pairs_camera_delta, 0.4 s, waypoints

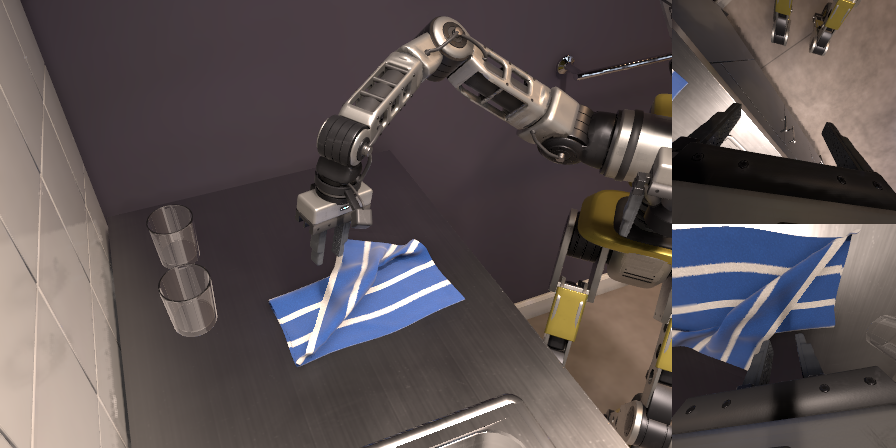R -14 46 930, -12 78 62, -79 31 -54, 32. L 459 18 774, 3 75 66, 91 25 -33, 110. Camera 1637, -3 -75 -66

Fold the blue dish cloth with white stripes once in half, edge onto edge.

R: position x=+12 y=-31 z=+60 rotation rx=+0.6 ry=+23.0 rz=+13.1 | L: position x=+0 y=+0 z=+0
